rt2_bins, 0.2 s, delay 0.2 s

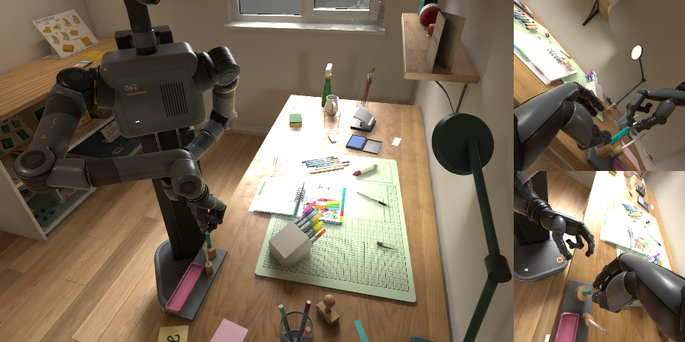R 415 55 135, 17 -26 -95, -49 82 -31, 2, tips 15 38 123, 25 61 125, 6 52 122, -13 41 58. L 313 68 90, 100 -10 0, -10 -100 -1, 40, tips 17 -19 123, 26 -75 125, 6 -75 124, -13 -40 67. Base. Camera 1155 15 863, -78 22 -59, 30 95 -5

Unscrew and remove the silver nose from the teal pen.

0 128 127 128 127 128 217 255 128 128 128 128 128 128 128 128 128 128 128 128 128 128 128 128 128 128 150 128 128 128 128 128 128 128 128 128 128 128 128 128 128 128
